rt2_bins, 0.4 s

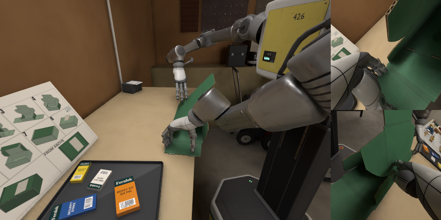R 394 -362 938, -3 -18 -98, 15 97 -18, 37, tips 31 105 101, 29 155 104, 5 162 115, -19 156 105. L 506 32 868, 2 -1 -100, -76 65 -2, 85, tips 10 -1 134, 25 -101 136, 6 -101 136, -11 -101 132. Camera 636 527 1263, -14 -89 -43, -98 17 -4

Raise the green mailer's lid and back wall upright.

0 128 132 120 106 131 119 165 128 128 128 128 127 129 128 128 128 128 128 128 128 128 128 128 128 128 83 128 128 128 128 128 128 128 128 128 128 128 128
